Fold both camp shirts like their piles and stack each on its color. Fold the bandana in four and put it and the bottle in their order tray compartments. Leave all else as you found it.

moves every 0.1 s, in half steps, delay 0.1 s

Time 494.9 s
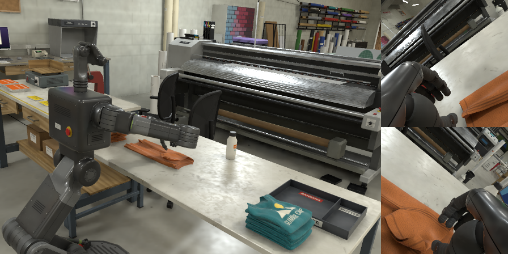C518 R481670681515597516565478573028t515525624i521568626m504569625r488569622l472571609e504621591 L428669738526592528439539431029t515475624i521432625m504431625r488431622l473429609e331642746

R501522516478500520500
R501524513478500520500
R500526508478500520500
R500530506479500519500
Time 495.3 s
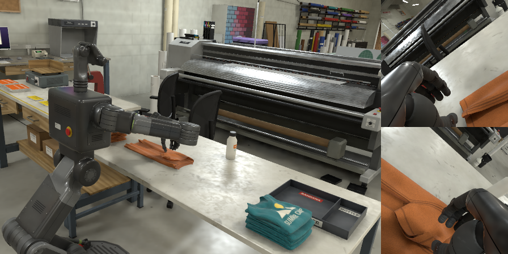C518 R481675683502600501567498574028t515525624i521568626m504569625r488569622l472571609e504620597 L428669738526592528439539431029t515475624i521432625m504431625r488431622l473429609e331642746

R500532506484500515500
R498536504485500513500e499504520
R496538501487500512500
R492528494491500508500
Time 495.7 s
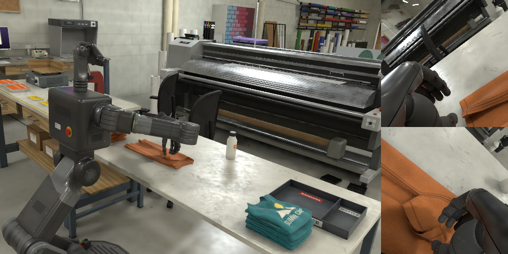C518 R481682684492599489566514574028t515525624i521568626m504569625r488569622l472571609e504621600 L428669738526592528439539431029t515475624i521432625m504431625r488431622l473429609e331642746

R485518487494500505500
R478506479
R473502473
R472500469
